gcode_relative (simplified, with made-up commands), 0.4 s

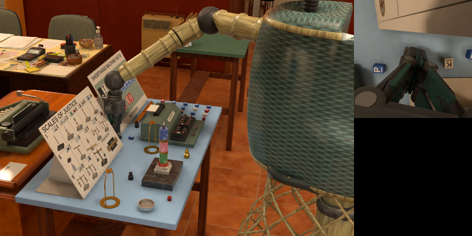R 849 -228 46, 0 5 -100, 99 -14 -1, 0. Base. Camera -141 1404 997, 35 -83 -42, -92 -40 3

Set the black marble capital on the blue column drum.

G91 G1 X0.2 Y-2.0 Z0.4 A-1.9 B0.4 C0.0 S0.0
